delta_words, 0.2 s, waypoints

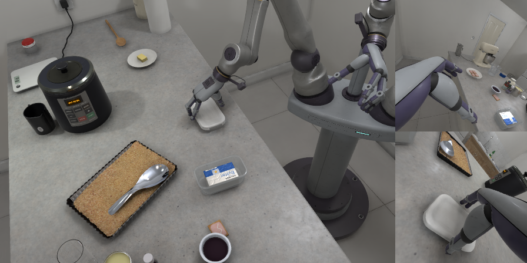R -53 898 898, -6 99 14, -93 0 -38, 106, tips 16 -12 136, 28 115 137, 5 115 138, -11 31 88. L 354 664 697, -73 57 -38, -40 9 91, 106, tips 17 12 136, 28 -115 137, 5 -116 138, -18 -116 134. Camera 930, -7 75 66, 100 10 0

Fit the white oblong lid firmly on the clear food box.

R down 11 away 1 cw 1t500501501i500500500m500500500r500500500 L right 0
